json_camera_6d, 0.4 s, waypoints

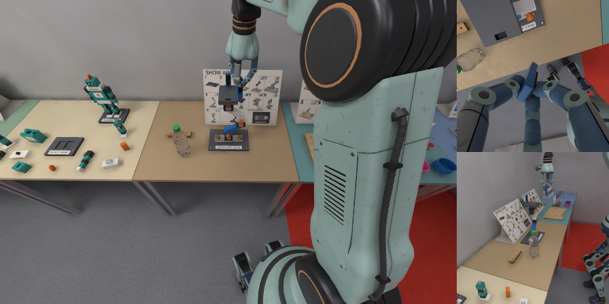R 40 -229 582, 0 57 82, 65 62 -44, 7, tips 0 -19 151, 6 4 146, -7 4 146. Base. Camera 780, 0 -58 -82
{"arm": {"position": [0.040, -0.229, 0.582], "rotation": [0.763, -0.531, 0.369, 0.647, 0.623, -0.440], "gripper": 0.007, "thumb": [0.000, -0.019, 0.151], "index": [0.006, 0.004, 0.146], "middle": [-0.007, 0.004, 0.146]}, "base": [0.000, 0.000, 0.000]}

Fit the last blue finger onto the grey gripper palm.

{"arm": {"position": [0.033, -0.242, 0.591], "rotation": [0.441, -0.736, 0.513, 0.897, 0.356, -0.261], "gripper": 0.000, "thumb": [0.000, 0.003, 0.142], "index": [-0.003, -0.012, 0.137], "middle": [0.002, -0.012, 0.136]}, "base": [0.000, 0.000, 0.000]}
